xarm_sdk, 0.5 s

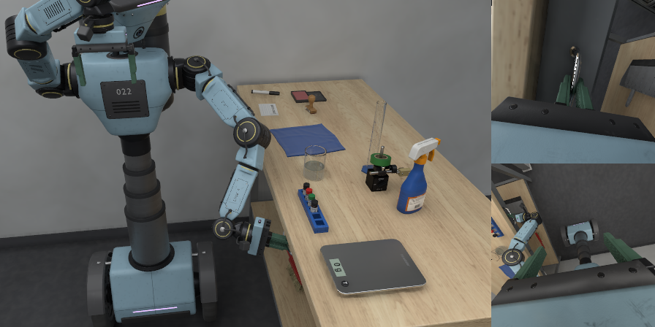R 422 11 572, 0 0 -100, 0 -100 0, 110. L 496 477 49, 31 93 -17, 0 -18 -98, 11. Camera 1503 196 951, -85 12 -51, 14 99 0
right.set_servo_cartesian([421.7, 11.4, 571.7, 180.0, 0.0, 0.0])
right.set_gripper_position(850)
left.set_servo_cartesian([495.9, 476.6, 49.5, -99.6, -3.0, -18.0])
left.set_gripper_position(88)

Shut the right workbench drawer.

right.set_servo_cartesian([421.8, 11.2, 572.2, 180.0, 0.0, 0.0])
left.set_servo_cartesian([494.2, 477.9, 49.5, -99.6, -3.0, -17.5])
left.set_gripper_position(281)
